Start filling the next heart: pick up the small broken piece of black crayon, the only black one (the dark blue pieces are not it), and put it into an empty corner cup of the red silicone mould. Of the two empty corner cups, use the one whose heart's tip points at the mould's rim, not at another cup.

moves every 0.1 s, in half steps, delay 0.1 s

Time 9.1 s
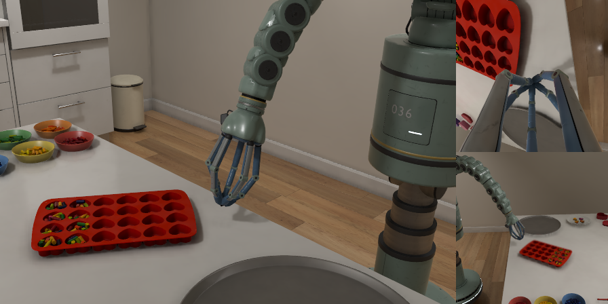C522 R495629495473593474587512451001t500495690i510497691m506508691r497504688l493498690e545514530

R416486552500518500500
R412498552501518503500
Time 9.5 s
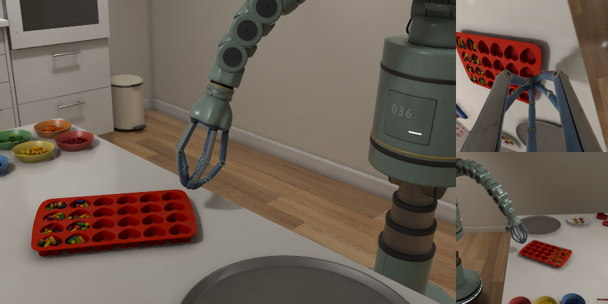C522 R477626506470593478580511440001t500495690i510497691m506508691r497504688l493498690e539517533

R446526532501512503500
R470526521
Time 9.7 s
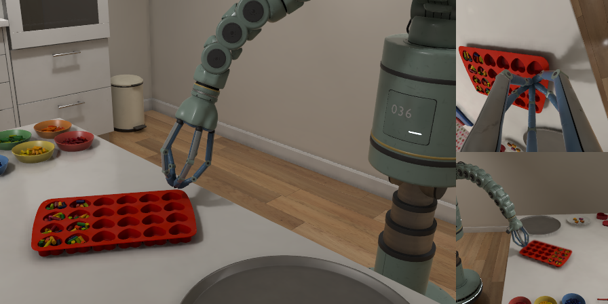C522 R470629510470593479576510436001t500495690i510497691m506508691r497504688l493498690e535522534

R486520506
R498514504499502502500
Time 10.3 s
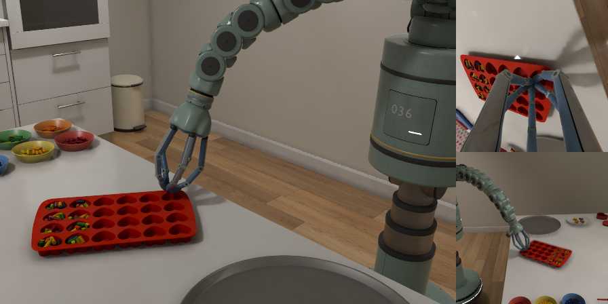C522 R467632512468593480575512435000t500495690i510497691m506508691r497504688l493498690e534528534

R498508499
R500514500
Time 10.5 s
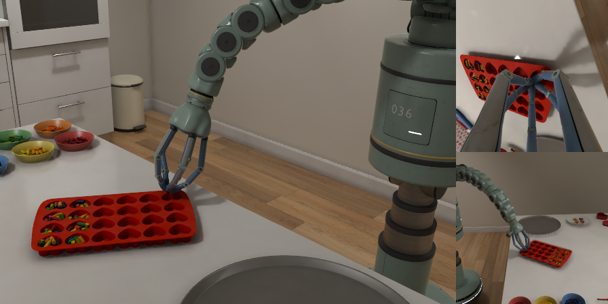C522 R467633512468593480575512435000t500495690i510497691m506508691r497504688l493498690e534528534

R502516501
R500514500
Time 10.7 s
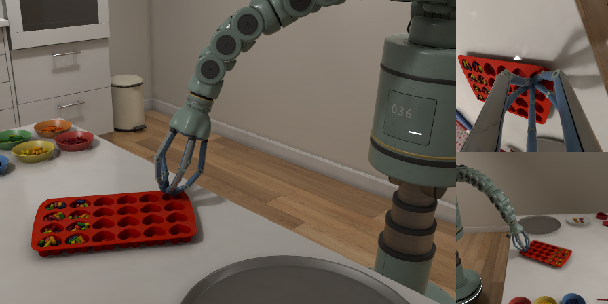C522 R467634512468593480575512435000t500495690i510497691m506508691r497504688l493498690e533529534

R498510499
hold
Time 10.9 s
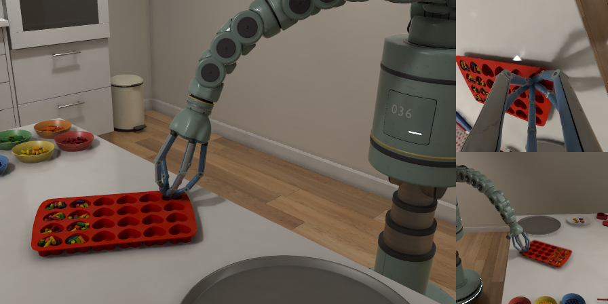C522 R467636512468593480575512435000t500495690i510497691m506508691r497504688l493498690e533531534

hold
hold
R500500500t500510495i480507491m488483491r508489494l517506492
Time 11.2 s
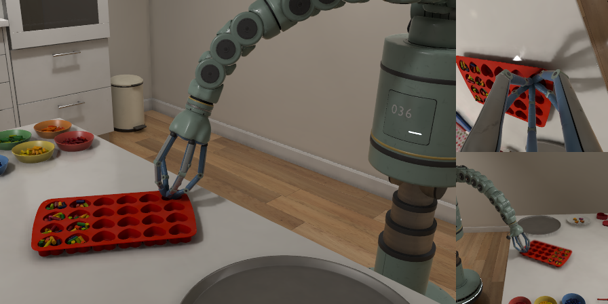C522 R467636512468593480575512435000t500495690i510497691m506508691r497504688l493498690e533531534

Rt500503498i489504495m494491495r503496498l508503496
Rt500494501i500500499m500501499r496505502l497499500
Rt500491502i504499501m503504501r494508503l493498502
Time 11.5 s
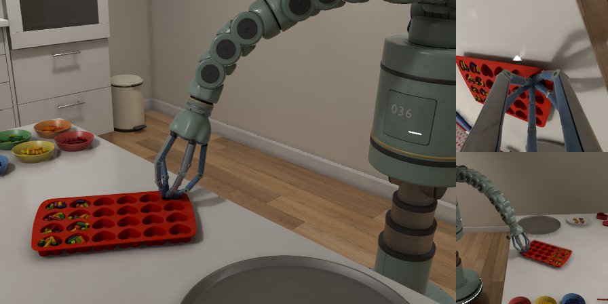C522 R467636512468593480575512435002t500494690i510497691m506508691r497504689l492498690e533531534

Ri504499501m503504501
hold
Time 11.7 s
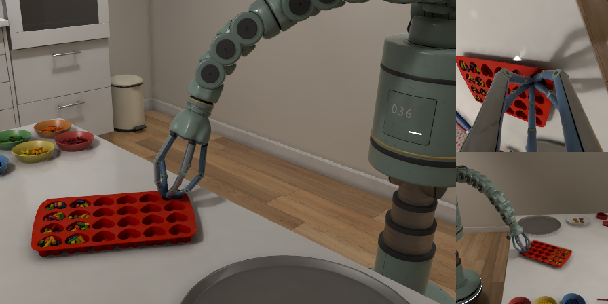C522 R467636512468593480575512435009t500489690i512496691m507510691r494508690l490497690e533531534

Rm501501500
hold
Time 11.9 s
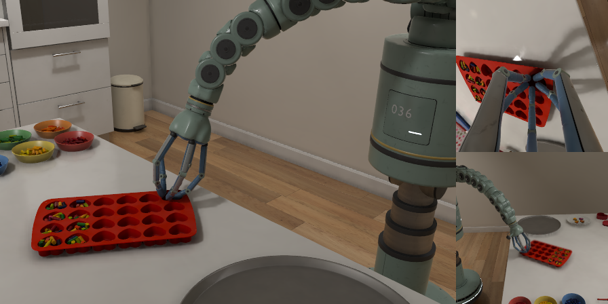C522 R467636512468593480575512435016t500486691i514495692m509512692r492511691l487496692e533531534

hold
hold
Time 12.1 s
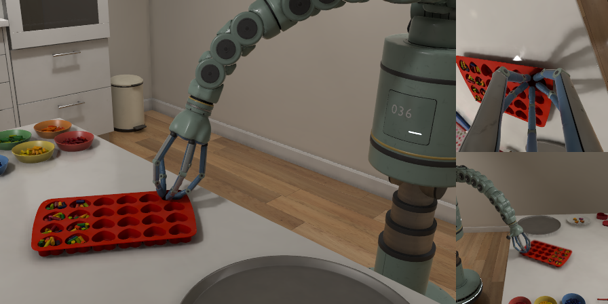C522 R467636512468593480575512435017t500485692i514495692m509512692r492512691l486496692e533531534

R500490500t500495500i505498500m503504500r497505500l495498500
R502476501t500489500i510497500m506508500r493509500l489497500
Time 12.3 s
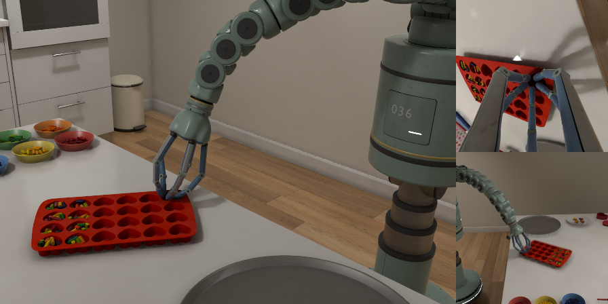C522 R467636512468593480575512435017t500485692i514495692m509512692r492512691l486496692e533531534

R504456502t500485500i514495500m509512500r491513500l485495500
R506438505t500484500i516495500m510513500r490514500l484495500e512448504
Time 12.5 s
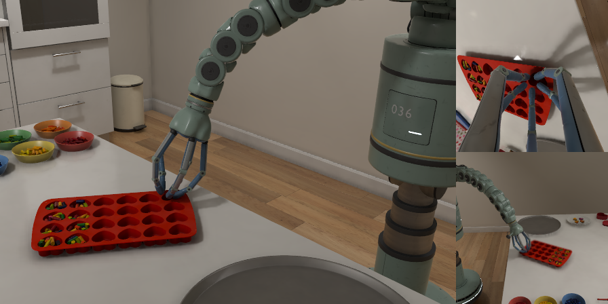C522 R467634512468592480575512434027t500480692i519494692m511516691r489516691l482494692e533529534

R510424507e517438506
R513418509e521432512
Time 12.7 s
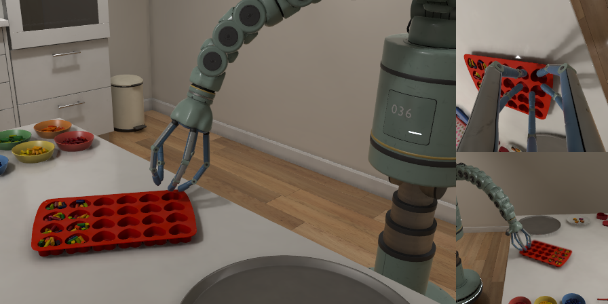C522 R468628513467592480575512435048t500469692i529491692m518524692r482525691l471491692e535523535

R516426512r499501500
R519434512
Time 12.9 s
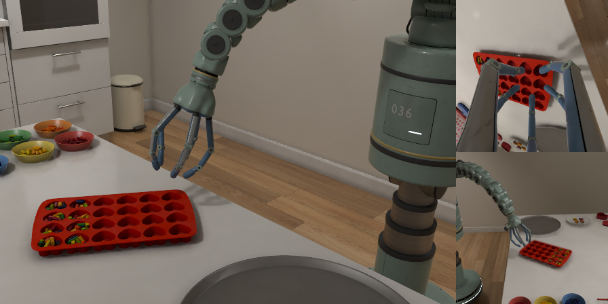C522 R469619514467592480574512434059t500464692i534489692m521529692r479529691l466489692e537516537

R515452510
R510470507
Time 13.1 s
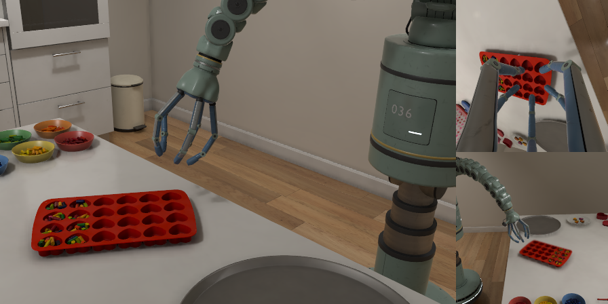C522 R471611515467592479575512434060t500464692i535489692m521529692r479529691l466489692e539509539

R503486504
R501496503
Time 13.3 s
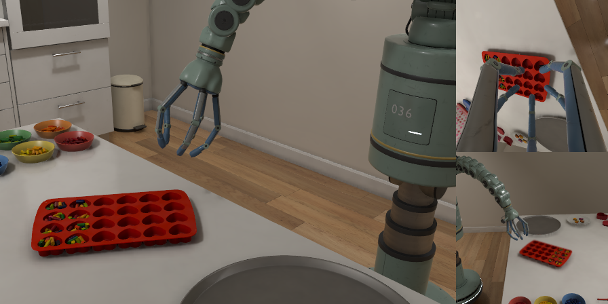C522 R472608515467592480575512434060t500464692i535489692m521529692r479529691l466489692e541506540

hold
hold
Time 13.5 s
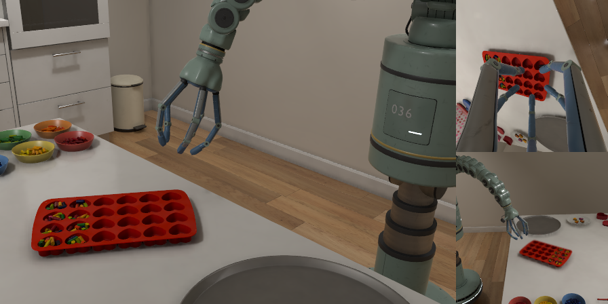C522 R472607516468592480575512435060t500464692i535489692m521529692r479529691l466489692e541506540

hold
hold
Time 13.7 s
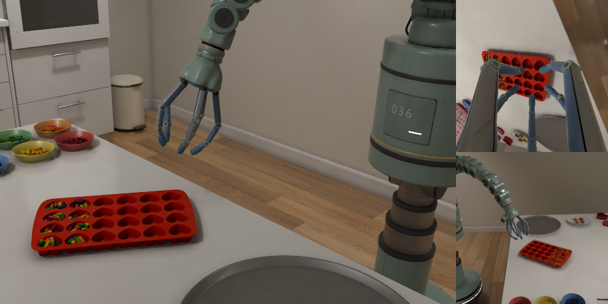C522 R472607516468593480575512435060t500464692i535489692m521529692r479529691l466489692e541506540

hold
hold
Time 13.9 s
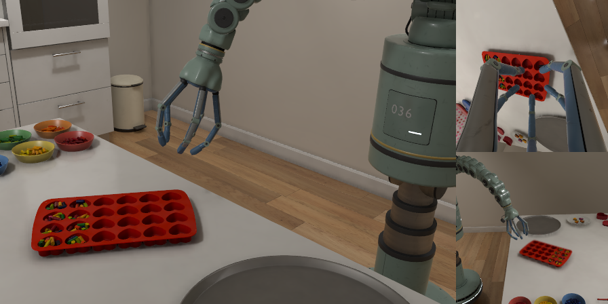C522 R472607516468593480575512435060t500464692i535489692m521529692r479529691l466489692e541506540

hold
hold
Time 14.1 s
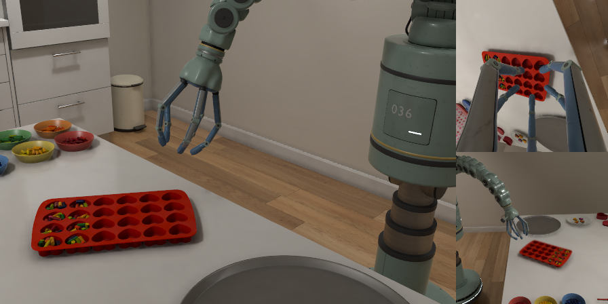C522 R472607516468593480575512435060t500464692i535489692m521529692r479529691l466489692e541506540

hold
hold
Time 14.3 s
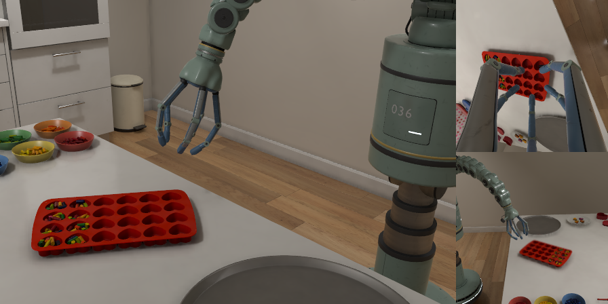C522 R472607516468593480575512435060t500464692i535489692m521529692r479529691l466489692e541506540

done
